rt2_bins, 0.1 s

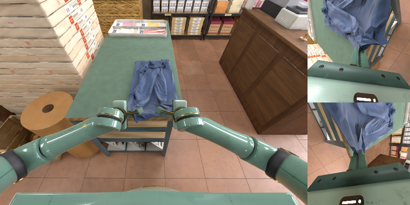R 455 -97 949, 67 5 -74, 74 0 67, 4. L 453 126 948, 67 -5 -74, -74 0 -67, 4. Base. Head 0 52. Camera 118 0 1442, 62 0 -79, 0 -100 0

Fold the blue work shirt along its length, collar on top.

0 128 128 128 128 128 128 254 128 128 128 128 128 128 250 128 128 128 128 128
